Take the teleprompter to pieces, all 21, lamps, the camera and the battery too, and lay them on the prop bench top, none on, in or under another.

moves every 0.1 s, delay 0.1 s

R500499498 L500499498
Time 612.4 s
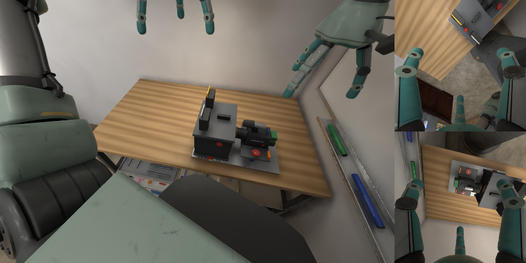C550 R569549328500600500414501551142t500418647i571541647m429541647e602520273 L490524350500600500586500449142t500582647i571459647m429459647e430495328 E531550

B500504504
B500514515
B500528529
L494500502 B500540542
B500550552
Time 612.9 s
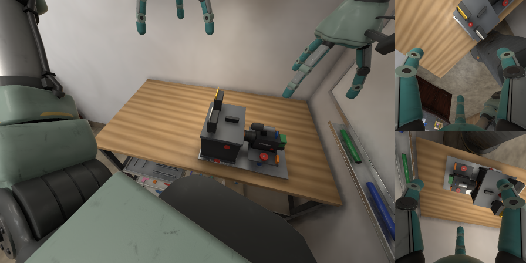C550 R565548331499600500414500551142t500418647i571541647m429541647e599518275 L485522352499600500586501449142t500582647i571459647m429459647e427494331 E531550

B500556558
B499558560
B499555557
B499547549
B500536539
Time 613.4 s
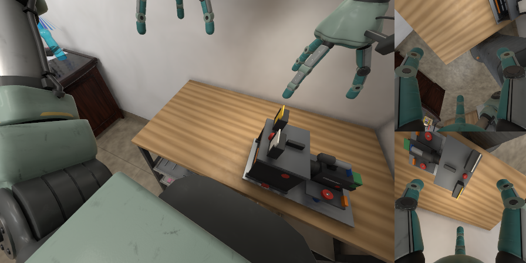C551 R563547330501600499413501549142t500418647i571541647m429541647e601517272 L483522350501600499587499451142t500582647i571459647m429459647e429493325 E531550

B500524525
B500511511
hold
hold
hold
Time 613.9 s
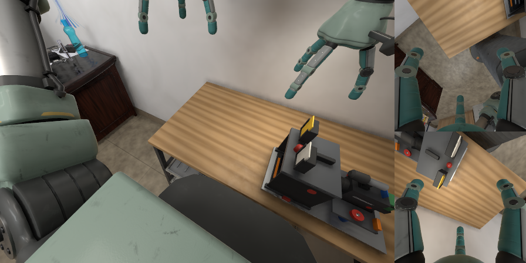C550 R569550328500600499414501551142t500418647i571541647m429541647e602521273 L489525349500600500586500449142t500582647i571459647m429459647e430496327 E531550

hold
hold
hold
hold
hold
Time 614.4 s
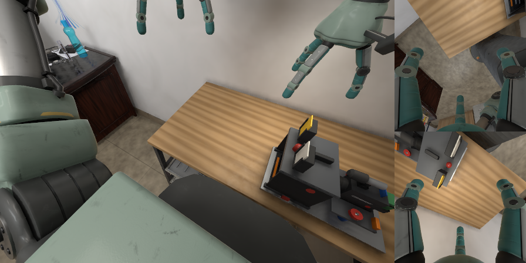C550 R569549328501600499414501551142t500418647i571541647m429541647e603520273 L489524349500600500586499449142t500582647i571459647m429459647e430495326 E531550

hold
hold
hold
hold
E490499
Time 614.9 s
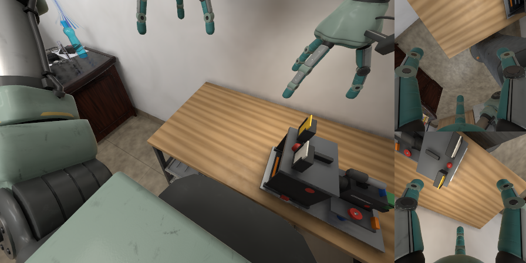C550 R569549328500600499414501551142t500418647i571541647m429541647e602520273 L489524349500600500586500449142t500582647i571459647m429459647e430495327 E531550

E464496
E430492
E400488
E385487
E390487
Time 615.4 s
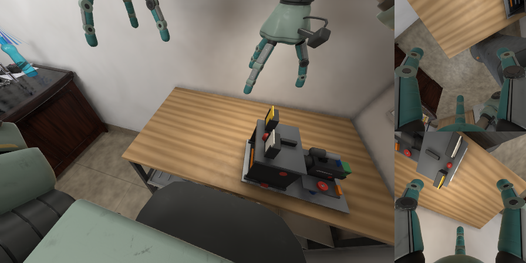C547 R545546340501600500405501532142t500418647i571541647m429541647e590517293 L463521344500600500595500469142t500582647i571459647m429459647e410492309 E515548

E416490
hold
hold
hold
hold
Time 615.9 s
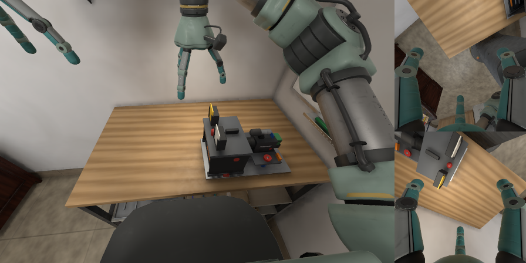C546 R498549348501600500400501491142t500418647i571541647m429541647e557520323 L421524318500600500600500509142t500582647i571459647m429459647e386495266 E495546

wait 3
R504499499500498500500t500507500i494496500m506496500 L505500499t500492500i493504500m507504500
R507499499500496500500t500512500i490494500m510494500 L509502500t500488500i489506500m511506500
R513501499500492500500t500511500i490495500m510495500e513497498 L517505501t500489500i490506500m510506500
R519502499500488500500t500509499i491495499m509495499 L525509501t500492500i491505500m509505500
R527503499500483500500t500506500i491495500m509495500e527494495 L535512502t500494500i490506500m510506500
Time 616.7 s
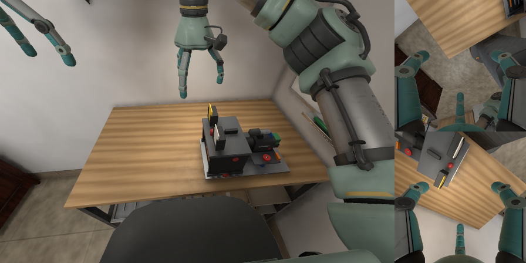C546 R498549348501600500401501487126t500429647i561535647m439535647e558519323 L422525318500600500599500510125t500571647i561465647m439465647e386495266 E494546

R532504500500480500500t500505500i491494500m509494500 L543514502t500495500i490506500m510506500
R535504500500478501500t500505500i490494500m510494500 L548515503t500494500i491505500m509505500
R535505500500477501500t500507500i490494500m510494500 L551516502t500493500i490506500m510506500
R536506499500476500500t500508500i490495500m510495500 L552517502t500492500i490506500m510506500
R536507499500476500500t500508500i490494500m510494500 L552518501t500492500i490506500m510506500
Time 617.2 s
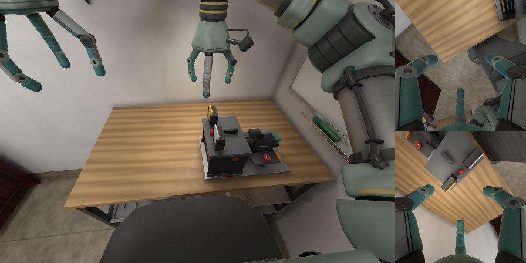C546 R509551348500600500408500462097t500439647i547527647m453527647e569518322 L437530319500600500599500510096t500561647i547473647m453473647e390498275 E494546

R536507499500476500500t500508500i490494500m510494500 L552518502t500492500i490506500m510506500
R536507499500476500500t500508500i496497500m504497500 L552518503t500491500i490506500m511506500
R536506499500476500500t500508500i495498500m505497500 L554519505t500492500i489506500m511506500
R536506499500476500500t500511500i496498500 L555519505t500489500i489506500m511506500
R536506500500476500500t500503500i494497499m506497499 L555519505t500488500i495503500m505503500
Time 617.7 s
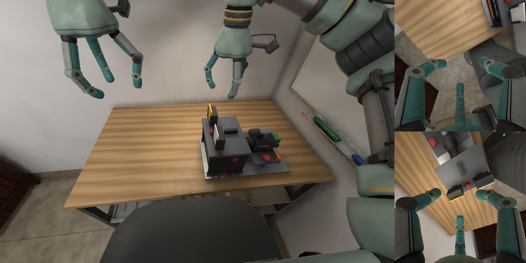C546 R523554348500600500425500434071t500452647i536521647m464520647e582519318 L457538321500600500599500510064t500547647i532482647m469482647e400501288 E494546

R536506500500476500500t500516496i478487492m522488492 L554519504t500487500i495503500m505503500e540514533
R536506499500476500500t500503500i498499500m502499500 L553519504t500487500i496502500
R536506499500476500500t500514497i489494496m511494496 L553518503t500495499i492504498m508504498
R536507498500476500500t500497501i511506503m489506503 L551518503t500485494i479512490m521512490
R535507498500476500500t500497501i509505502 L550519503t500495498i495503498m505503498
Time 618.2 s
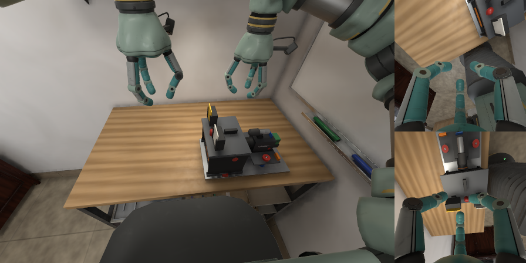C546 R537557348500600500450500414044t500465645i524514644m476514644e594520313 L478545323500600500599500510038t500529647i522487647m478487647e415505299 E494546

R535510498500476499500t500494502 L548522503t500489497i491505496m509505496
R533513499500477499500 L545525503t500504503i512494505m488494505
R531522498500478500500 L543530503
R528531497500479500500 L540533503
R524541496500480500500 L538536503
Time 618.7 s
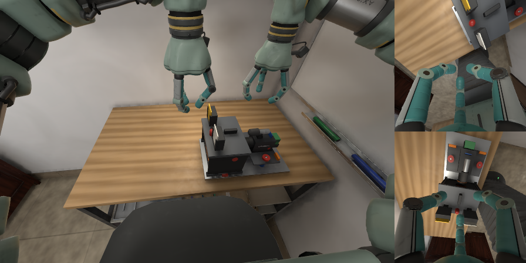C546 R551562348500600500479500402059t500462647i532519646m468519646e604522308 L496554325500600500599500510028t500524646i518490645m482490645e431510307 E494546

R521548495500481500500 L535536503
R517550495500483500500 L531532502
R514546495501486500500 L526527502e526523510
R511535496501489500500 L519519501
R508524497 L512513500
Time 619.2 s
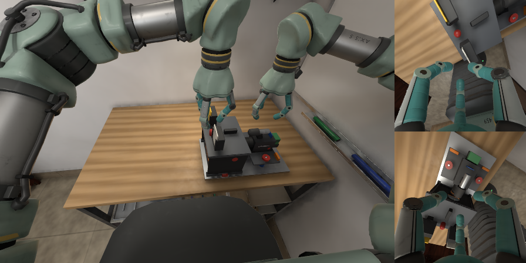C546 R559580347500600500504500400059t500462647i532519646m467519646e613533304 L510568327500600500599500510035t500526647i523488647m478488647e442519312 E494546

R504512498500496500500 L506506500
hold
L500500499
hold
hold
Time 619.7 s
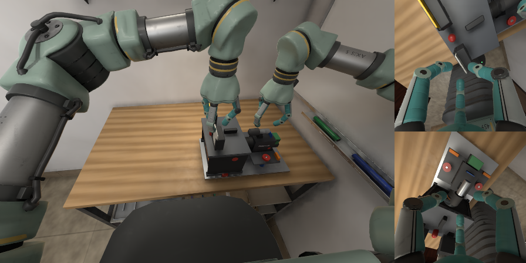C546 R561586347500600500511500401059t500462647i532519646m467519646e615536303 L514571327500600500599500510035t500526647i523488647m477488647e445522313 E494546

hold
hold
R499498498 L498497497
R499497498
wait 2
R499498498
hold
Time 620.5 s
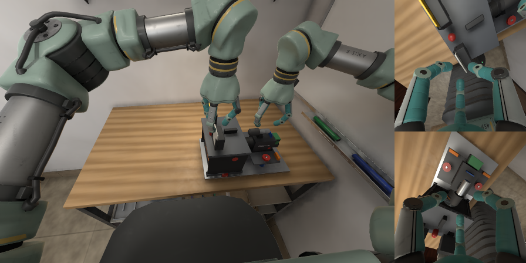C546 R561585347500600500510500401059t500462647i532519646m467519646e615536303 L513571327500600500599500510035t500526647i523488647m477488647e445522313 E494546

hold
L499501499
L499504499
L499509499
L499514499
L500517499500499501500
L500518499
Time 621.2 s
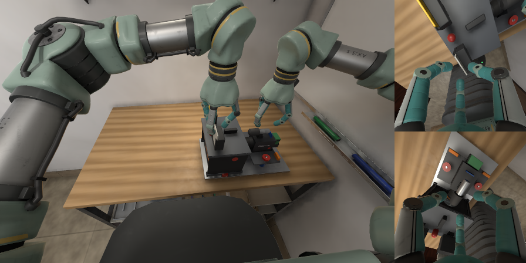C546 R561585347500600500510500401059t500462647i532519646m467519646e615536303 L513574327500600500599500510035t500526647i523488647m477488647e445523314 E494546

L500515499
L499511499
hold
hold
hold
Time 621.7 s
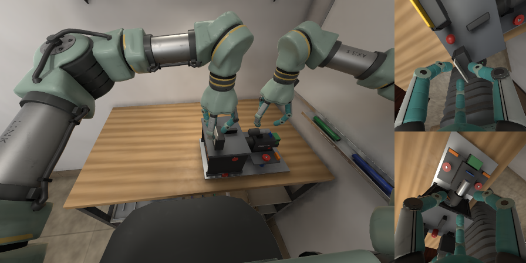C546 R561585347500600500510500401059t500462647i532519646m467519646e615536303 L514579327499600500599501511035t500526647i523488647m477488647e445527315 E494546

hold
Lt500496500i496502500m504502500
Lt500495500i495502500m505502500
Lt500500499i495502500m505502500
Lt500501499i495502500m505502500
Li495503500m505503500
Li495503500m505503500
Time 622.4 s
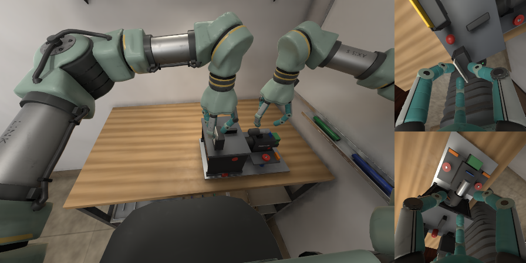C546 R561585347500600500510500401059t500462647i532519646m467519646e615536303 L513579327499600500599501511028t500526646i517490647m483490647e445527315 E494546

Li495503500m505503500
Li495503500m505503500
Li495503500m505503500
Li495503499m505503499
Li495503499m505503499
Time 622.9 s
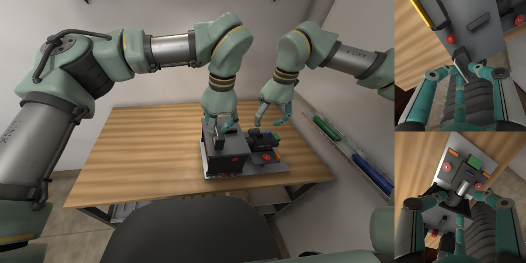C546 R561585347500600500510500401059t500462647i532519646m467519646e615536303 L514579327499600500599501511017t500526646i510494647m490494647e445527315 E494546

Li495503500m505503500
Lt500499500i499501499m501501499
Lt500495499i495503496m505503496
Lt500491497i490506492m510506492
Lt500489496i487507491m513508491
hold
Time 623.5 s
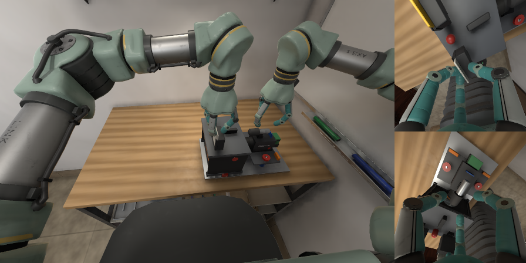C546 R561585347500600500510500401059t500462647i532519646m467519646e615536303 L514579327499600500599501511010t500526646i506497645m494496646e445527315 E494546

Lm512507492
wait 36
L499498498i489506493m511506493
L499497498t500492498i497502497m503502497
L499496498501500499500t500495499i508496500m492496500
L498495498t500496500i513493501m487493501
Li513493502m487493502
hold
Li503498500m497498500
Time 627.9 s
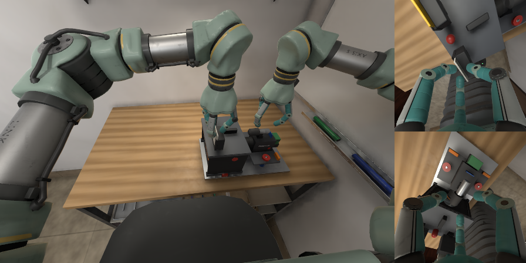C546 R561585347500600500510500401059t500462647i532519646m467519646e615536303 L513578327500600501599500511023t500522646i516491646m484491646e444527315 E494546

R499499499
hold
hold
Lt500496500i497502500m503502500
Lt500495500m504502500
Lt500495500i496502500m504502500
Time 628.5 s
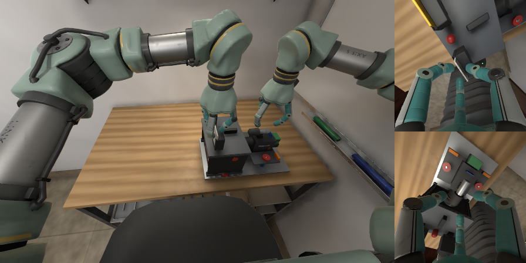C546 R561585347500600500510500401059t500462647i532519646m467519646e615536303 L513578327500600501599500511025t500520647i518490646m482490646e444527315 E494546

Lt500495500i496502500m504502500
Lt500495500i496502500m504502500
Lt500495500i496502500m504502500
Lt500495500i496502500m504503500
Lt500495500i496502500m504503500
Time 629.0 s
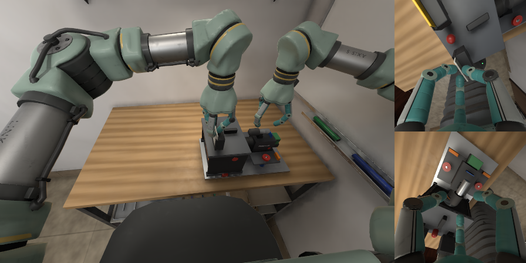C546 R561585347500600500510500401059t500462647i532519646m467519646e615536303 L513578327500600501599500511011t500512647i512493646m488493647e444527315 E494546

Lt500500499i496503500m504503500
L499499499t500501499i496503500m505503500
Li498502500
Lt500498499i499501499m501501499
Lt500493498i495503497m505503497
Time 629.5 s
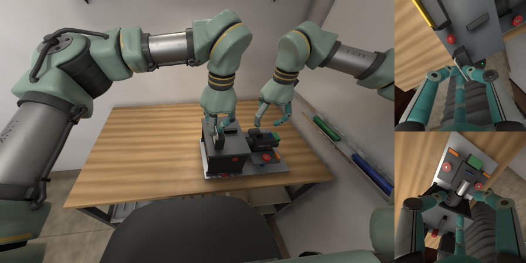C546 R561585347500600500510500401059t500462647i532519646m467519646e615536303 L513578327500600501599500511004t500513647i508495647m493496647e444527315 E494546

Lt500489495i490506493m509506493
Lt500488494i487508492m512508492
Li489508492
Li489508493
Lm511508492
L499497498
L499496498
L499493499
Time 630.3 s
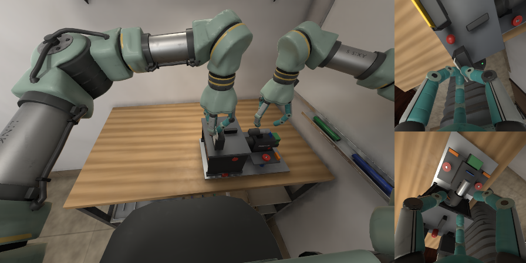C546 R561585347500600500510500401059t500462647i532519646m467519646e615536303 L514578327500600501599500511000t500510646i506496645m494496646e444527315 E494546

L500491499
L500488499
L500485499i490508493m510509493
L499481499
L499478499
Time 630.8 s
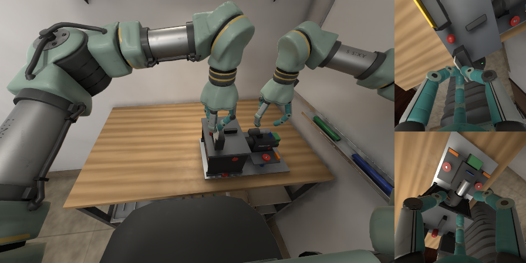C546 R561585347500600500510500401059t500462647i532519646m467519646e615536303 L514575327500600501599500511000t500510646i506496645m494496646e445524314 E494546

L499476498
L499475498
L499474498
L498476498
L498481498
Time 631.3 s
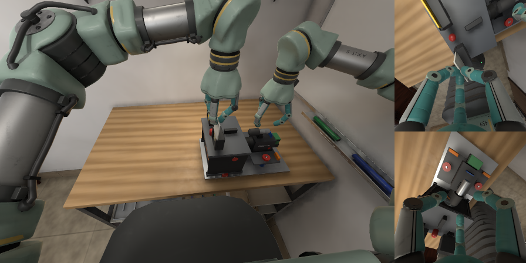C546 R561585347500600500510500401059t500462647i532519646m467519646e615536303 L514567327500600501599500511000t500510646i506496645m494496646e446518312 E494546

L499487499
L499492499
Lt500489494i491509493m509510493
hold
hold
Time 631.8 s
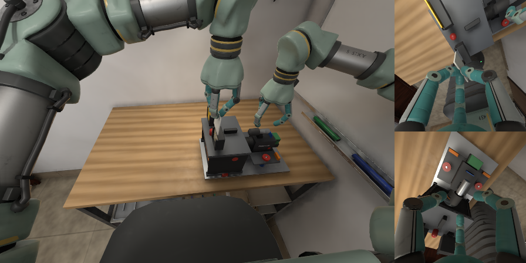C546 R561585347500600500510500401059t500462647i532519646m467519646e615536303 L514562327500600501599500511000t500510646i506496645m494496646e446515310 E494546

L493499499
L487499501500499499500e488506503
L475499503500497497500
L463499506500495495500
L450499508501494493500
